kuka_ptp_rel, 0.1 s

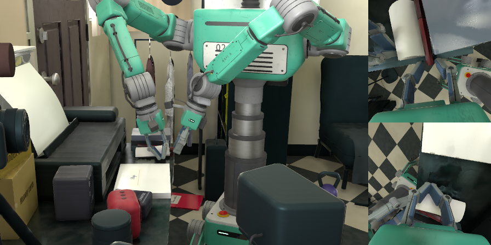R joints 116 18 32 101 -41 -34 19, 474 -151 17, -11 25 -96, 33 -90 -27, 0. L joints 110 -11 51 101 -99 -28 52, 387 -133 16, 15 -36 -92, -92 -38 0, 28. Torso joints 229. Base. Camera 1575 359 448, -90 -36 -26, -37 93 1

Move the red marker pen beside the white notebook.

L: PTP_REL {A1 -0.07, A2 0.00, A3 -0.02, A4 -0.06, A5 0.04, A6 0.04, A7 -0.06}
L: GRIP(0.0)
